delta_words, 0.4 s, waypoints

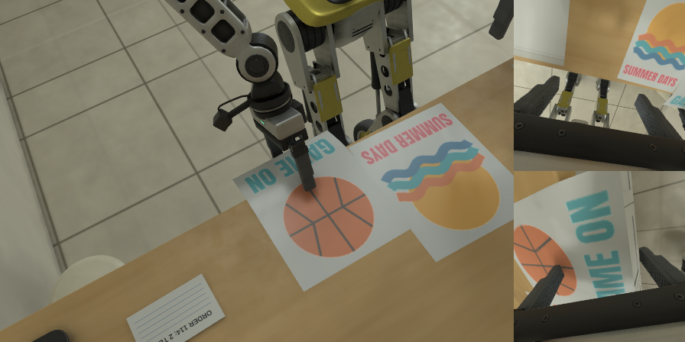R 0 659 416, 21 90 -38, -43 43 79, 110. L 355 459 535, 0 100 0, -87 0 -49, 110. Camera 654, -8 84 53, 100 9 0

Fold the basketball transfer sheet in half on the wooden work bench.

R right 12 up 1 near 19 tipnear 13 tipright 7 L right 0
